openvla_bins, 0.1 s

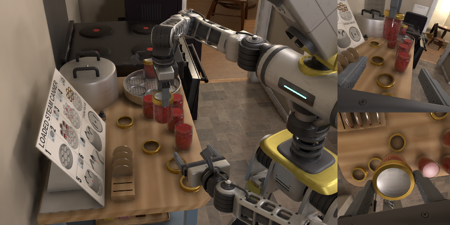R -18 -53 1183, -1 81 59, -20 -58 79, 70. L 72 118 1058, -33 -41 85, 94 -18 27, 94. Base. Camera 891, 1 -81 -59

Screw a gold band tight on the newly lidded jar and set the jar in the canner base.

130 129 125 129 92 103 135 128 128 128 128 128 128 218 128 128 128
